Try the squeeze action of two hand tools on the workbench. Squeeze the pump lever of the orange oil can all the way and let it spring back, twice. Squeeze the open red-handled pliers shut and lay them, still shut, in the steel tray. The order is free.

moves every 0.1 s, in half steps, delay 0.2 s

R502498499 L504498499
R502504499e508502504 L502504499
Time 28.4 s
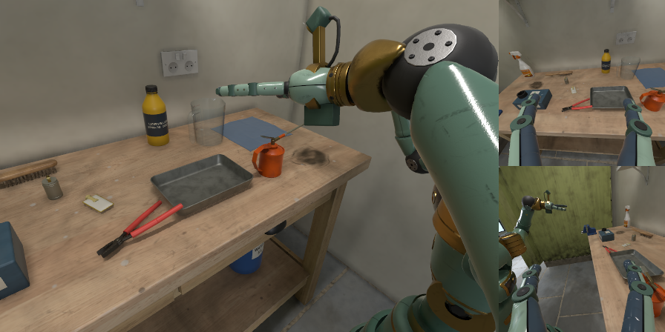C531 R571543409426507433435513575083t500451596i500549597e632590415 L504523326429529564570519568083t500550596i500451597e546543245

R502520499e520512510 L502518499e516502496
R503536501e526526512 L502536499e526510495
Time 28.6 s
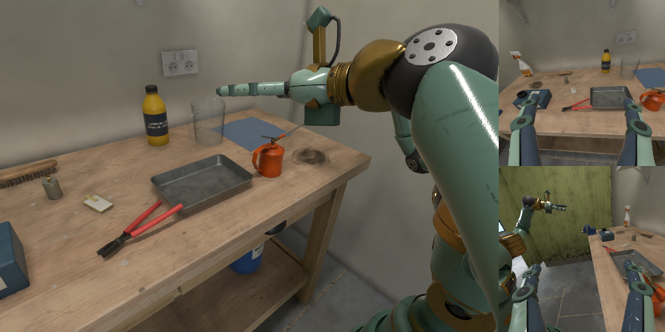C531 R571543409426507433435513574083t500451596i500549597e632590415 L504523326429529564570519568083t500550596i500451597e546543245

R504546501e525534510 L503546501e524522496
R502548499e522536509 L502548499e520528497
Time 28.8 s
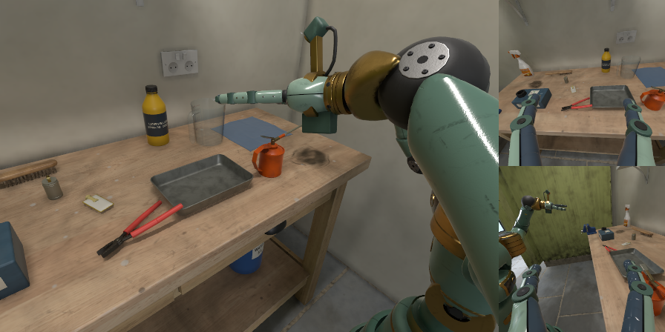C531 R571546409426507433435513575083t500450596i500549597e634592415 L504526326429529564570519569083t500550596i500451597e548544245

R502544499e518534508 L502544499e516530498
R504534499e513530512 L504534499e511530502
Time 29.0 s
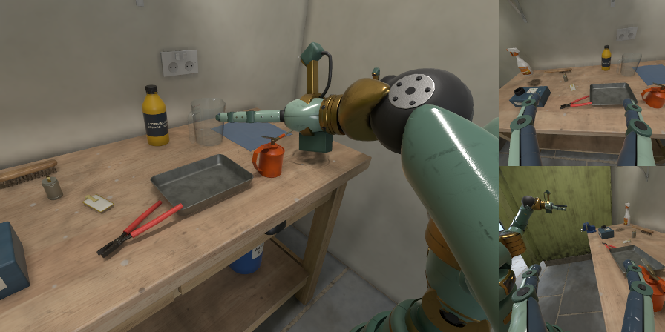C531 R571551409426507433435513574083t500450596i500549597e637595417 L504532326429529564570519568083t500550596i500451597e550546244

R503520497e508522516 L503520497e506526504
Re506508511 L503506497e503512501
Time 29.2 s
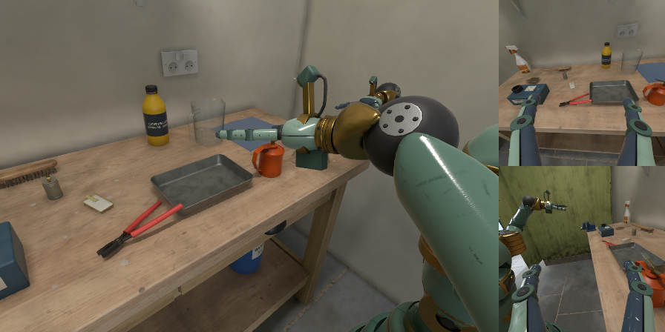C531 R571556410426507434435513575083t500450596i500549597e639599417 L504536326429529564570520568083t500550596i500451597e553549244

hold
R504498499
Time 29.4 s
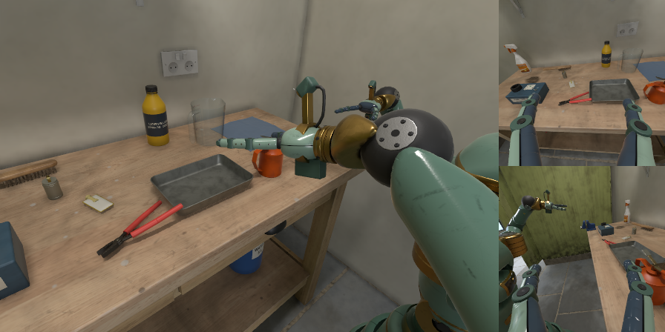C531 R571558409426507434435513575083t500450596i500549597e640602419 L504538326429529564570520568083t500550596i500451597e553552244

hold
hold
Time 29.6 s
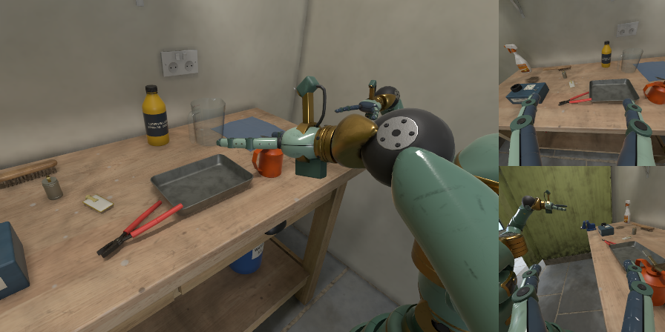C531 R571557409426507434435513575083t500450596i500549597e641601420 L504538326429529564570520568083t500550596i500451597e554552244

R490504495513510500500t500501500i500499500
R477510489526520501500t500502500i500498500
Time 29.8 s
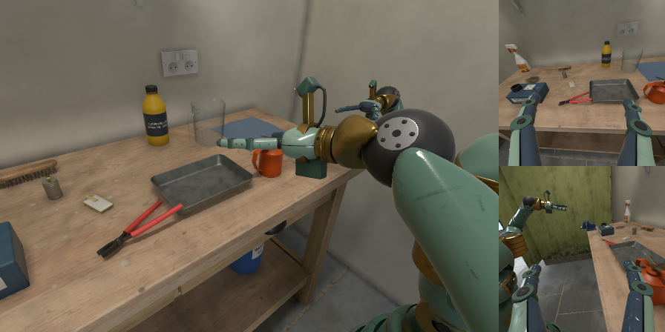C531 R571557409426507433435513575083t500450596i500549597e641601419 L504538326429529564570520568083t500550596i500451597e554552244

R465514485539528501500t500508503i500488504
R457516481547532500500t500502500i500498500
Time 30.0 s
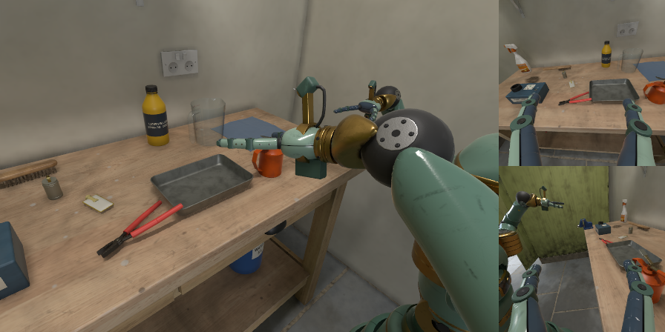C531 R569558409422511438438508578083t500451596i500548597e641601420 L504538326429529564570520568083t500550596i500451597e554552244

R454518478551536499500t500509502i500486503
R452520479551538501500t500499498i500502498
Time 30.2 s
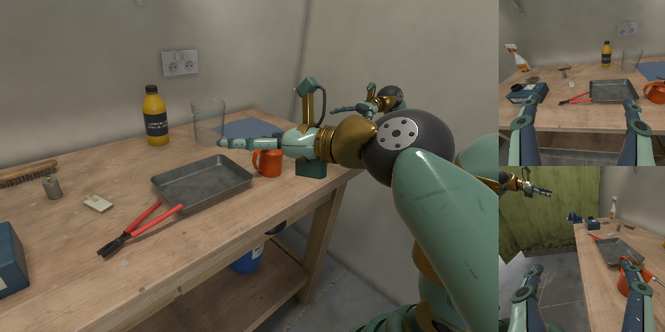C531 R565560407416520449447495585078t500455598i500544598e641600420 L504538326429529564570520568083t500550596i500451597e554552244

R452520479553538500500t500506501i500491501
R450520480553540500500t500517501i500475499
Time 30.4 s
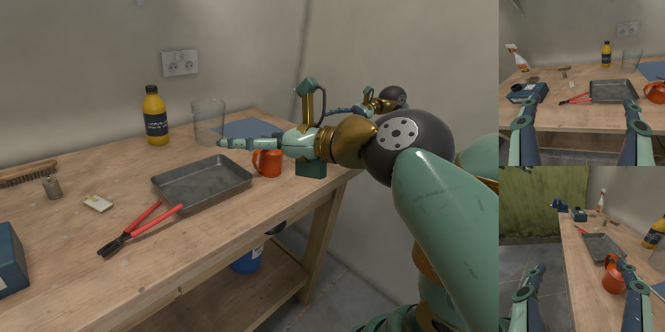C531 R559563406411529466459479589071t500458598i500540599e641597422 L504538326429529564570519568083t500550596i500451597e554552244

R451520482553540500500t500503500i500498500
R451518482552538502500t500510499i500487499
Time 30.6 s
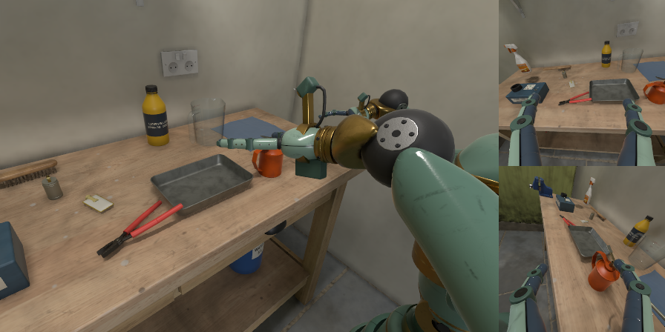C531 R554565404407535485471462588068t500459598i500538599e638595423 L504538326429529564570519568083t500550596i500451597e554552244

R453518483552538502500t500490497i500516497
R456520484553540500500t500494498i500510497 L504498499
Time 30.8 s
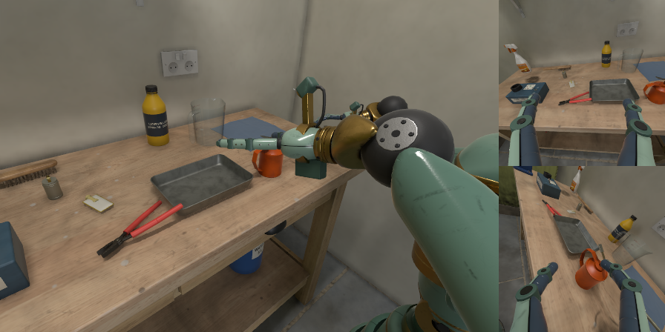C531 R548568402407536505483445582050t500467599i500527600e631594424 L504538326429529564570519568083t500550596i500451597e554552244

R460520485553540500500i500513498
R464518488551540501500t500498499i500505498
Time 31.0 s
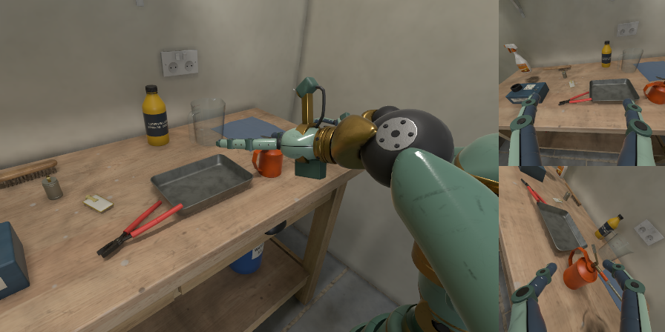C531 R543570401409533525494430572055t500465597i500531599e623594422 L504538326429529564570519568083t500550596i500451597e554552244

R466518489549536501500i500502499
R468520493545532501500
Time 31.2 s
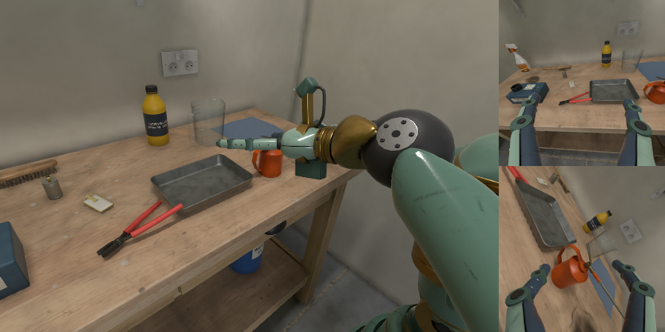C531 R538572400414527544503418557067t500460596i500538597e615593420 L504538325429529564570519568083t500550596i500451597e554552244

R463534498539528501500
R459546504532524501500
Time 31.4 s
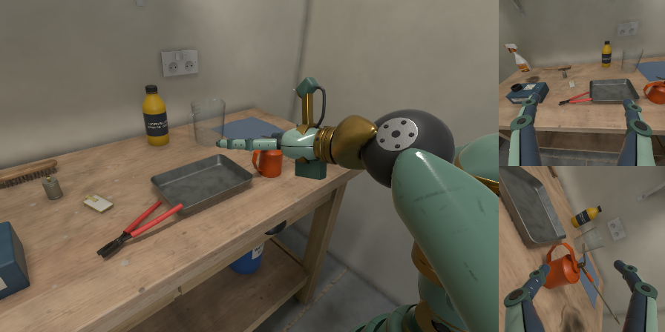C531 R534574399421518558509409540067t500461596i500539597e608593417 L504538325429529564570519568083t500550596i500451597e554552244

R465546510528520501500
R479538514522514501500
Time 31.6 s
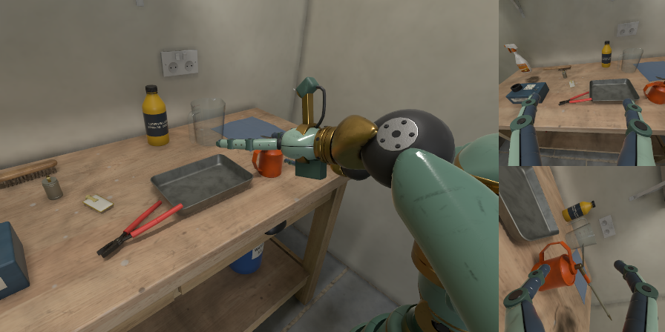C531 R530578399427509568512404527068t500460596i500539596e603593414 L504538325429529564570519568083t500550596i500451597e554552244

R493522509513508500500
hold
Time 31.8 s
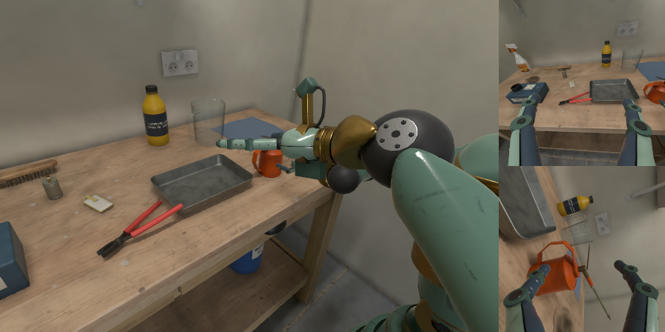C531 R526583401432503573514402516068t500460596i500539596e601595412 L504538325429529564570519568083t500550596i500451597e554552244

hold
hold
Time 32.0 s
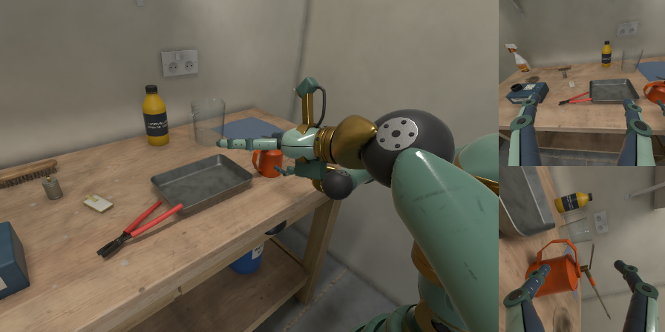C531 R526585401434500575514402512068t500460596i500539596e600595411 L504538326429529564570519568083t500550596i500451597e554552244

hold
R504498501
R505496502
hold
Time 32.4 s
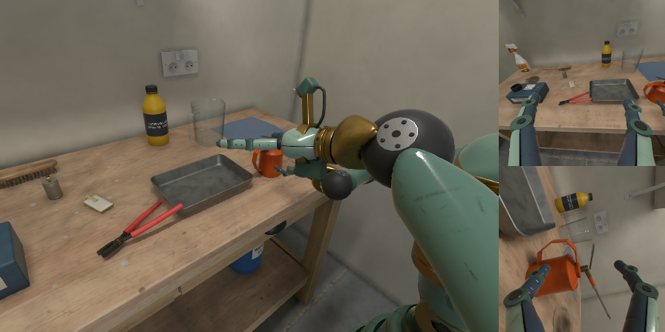C531 R526585401434500575514402512068t500460596i500539596e600595411 L504538325429529564570519568083t500550596i500451597e554552244

hold
hold
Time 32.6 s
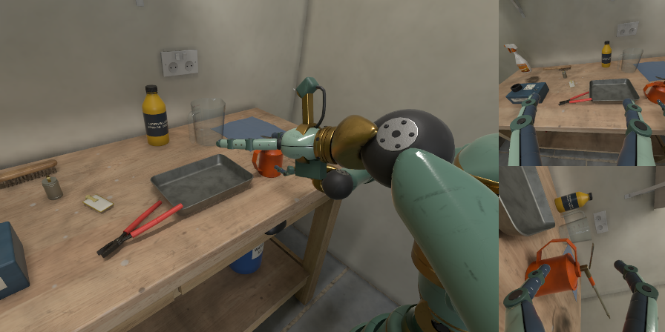C531 R526585402434500575514402512068t500460596i500539596e601595411 L504538325429529564570519568083t500550596i500451597e554552244

R489498517499500503500t500502500i500498500e498490505
R475498537499502503500
R471498543t500508501i500488501
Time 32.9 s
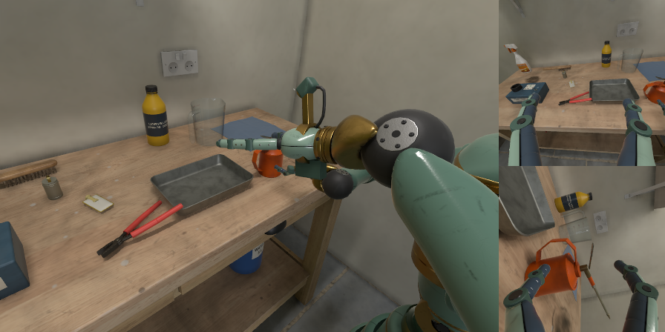C531 R526585402434500575514402512068t500460596i500539596e601595411 L504538325429529564570519568083t500550596i500451597e554552244

R472498540t500504500i500496500
R476498534t500504501i500492501
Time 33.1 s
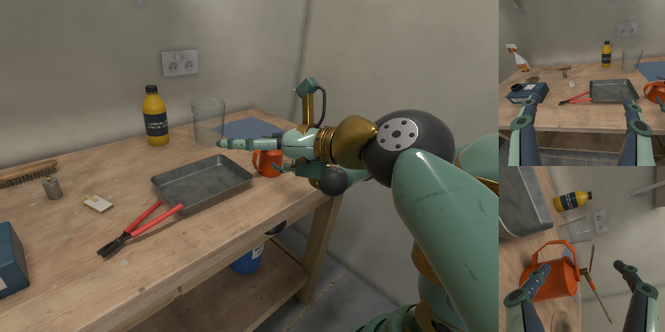C531 R523585406434500575515402513065t500462596i500538596e600594412 L504538325429529564570519568083t500550596i500451597e554552244

R480498528t500510500i500484499
R485498523t500501500i500499500
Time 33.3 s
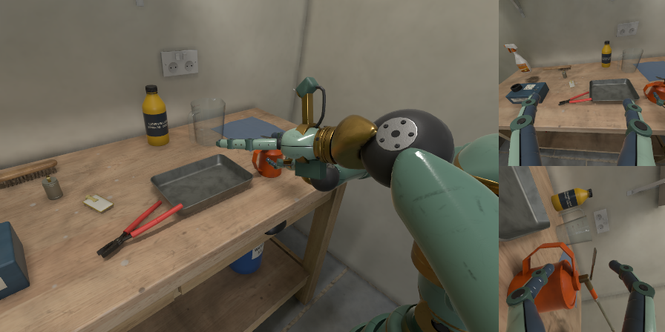C531 R520585410435500576515402513055t500466597i500532597e600593412 L504538326429529564570519568083t500550596i500451597e554552244

R489498517t500500499i500500499e494488502
R494498513t500497500i500501500
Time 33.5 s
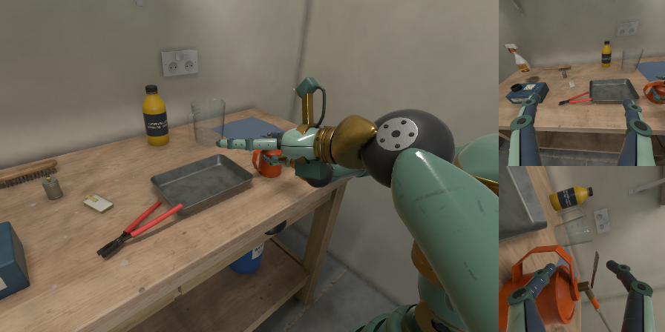C531 R517585413435500576515402513050t500468597i500529597e600593412 L504538325429529564570519568083t500550596i500451597e554552244

R502496510t500502500i500499500
R505496507t500504500i500499500
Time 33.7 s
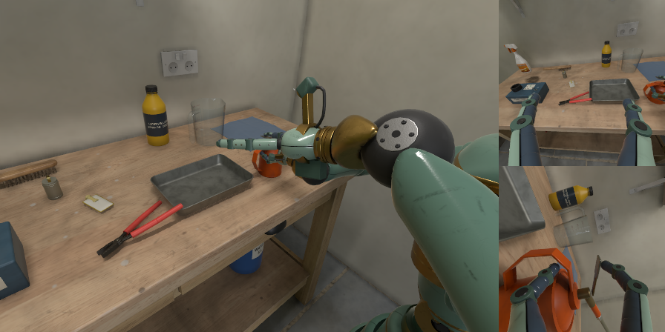C531 R516585415435500576515402513046t500469597i500527597e599592412 L504538325429529564570519568083t500550596i500451597e554552244

R505496507i500495500
R504500505t500510499i500484497
